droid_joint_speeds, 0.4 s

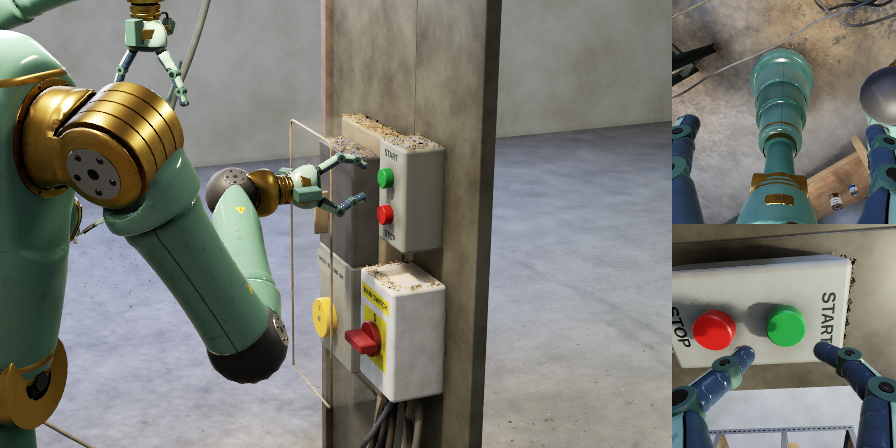R joints 22 18 -26 110 -57 -81 61, 462 -239 1157, 71 -71 -1, 0 -1 100, 31, tips 0 -21 96, 0 21 97. L joints 105 20 -77 95 -75 106 -12, 358 8 1269, 0 0 -100, 0 -100 0, 83, tips 0 50 96, 0 -49 97. Torso joints 530. Camera -836 -761 1549, 88 37 -31, 39 -92 0

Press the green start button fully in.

[0.01, 0.00, 0.01, -0.02, 0.01, 0.02, 0.01, 0.79, 0.000, 0.029, 0.003, 0.000, -0.031, 0.002, 0.00, 0.00, 0.00, 0.00, 0.00, 0.00, 0.00, 0.00, 0.000, 0.000, 0.000, 0.000, 0.000, 0.000, 0.000]
